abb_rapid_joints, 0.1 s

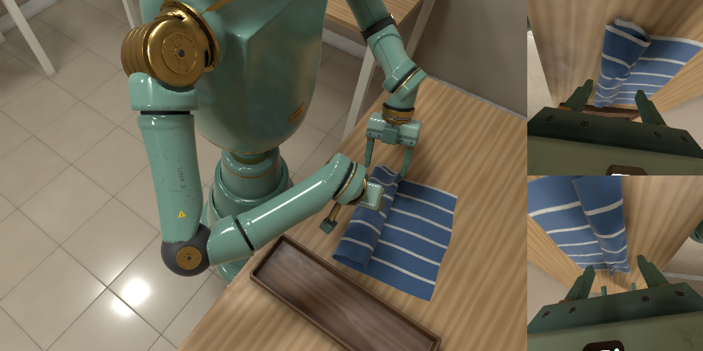R joints 36 36 -59 118 76 -86 -13, 370 -60 109, 16 46 -88, -95 -17 -26, 76. L joints 23 28 -47 121 67 -101 8, 367 65 99, 24 -38 -89, 96 20 18, 75. Torso joints 448. Base. Camera 452 -533 878, -33 43 -84, 80 60 0
T_ROB_R: MoveAbsJ [36.1,36.1,-59.0,118.3,75.7,-86.3,-13.2], vmax, fine, tool0;
T_ROB_R: g_MoveTo 75.6;
T_ROB_L: MoveAbsJ [22.7,28.2,-46.9,120.9,66.8,-100.5,8.4], vmax, fine, tool0;
T_ROB_L: g_MoveTo 75.3;
Set_torso [447.7];
Set_base [0.0,0.0,0.0];

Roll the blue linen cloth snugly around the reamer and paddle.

T_ROB_R: MoveAbsJ [36.5,35.4,-59.3,117.3,76.0,-86.7,-13.1], vmax, fine, tool0;
T_ROB_R: g_MoveTo 84.6;
T_ROB_L: MoveAbsJ [22.6,28.0,-46.8,120.3,66.9,-99.9,7.9], vmax, fine, tool0;
T_ROB_L: g_MoveTo 85.3;
Set_base [0.0,-0.1,0.0];
